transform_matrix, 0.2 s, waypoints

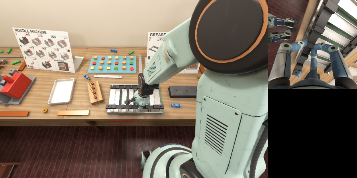R 318 178 73, 0 11 -99, 100 -6 -1, 15, tips 0 -24 145, 6 9 141, -6 10 142. Base. Head 0 57. Camera 38 210 696, 54 0 -84, 0 -100 0
matrix: 0.065 0.998 -0.002 0.318 0.992 -0.064 0.111 0.178 0.110 -0.009 -0.994 0.073; gripper: 0.015; thumb: 0.000 -0.024 0.145; index: 0.006 0.009 0.141; middle: -0.006 0.010 0.142
base: 0.000 0.000 0.000
head: 0.001 1.002

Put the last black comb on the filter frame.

matrix: 0.064 0.998 -0.003 0.317 0.992 -0.064 0.112 0.178 0.112 -0.010 -0.994 0.070; gripper: 0.017; thumb: 0.000 0.014 0.119; index: -0.001 -0.017 0.128; middle: 0.002 -0.018 0.127
